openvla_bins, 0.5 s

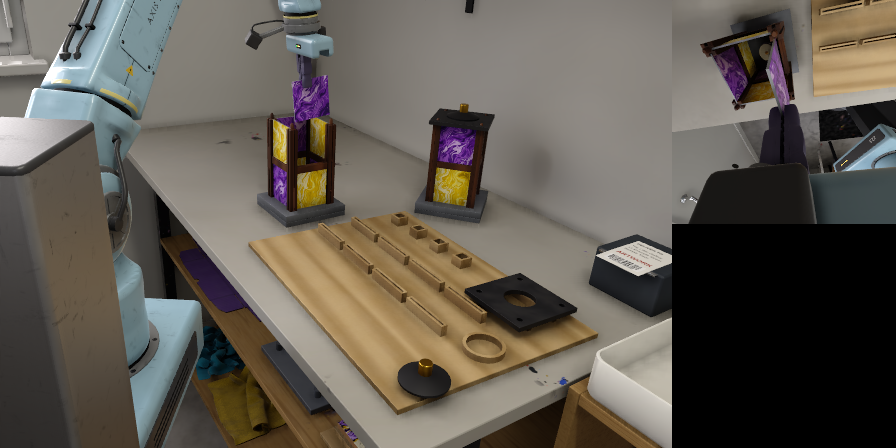R -58 -272 1103, 5 89 46, 53 37 -76, 1. Base. Camera 504, 3 -91 -42

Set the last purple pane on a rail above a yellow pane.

128 136 132 128 128 128 0 128 128 128
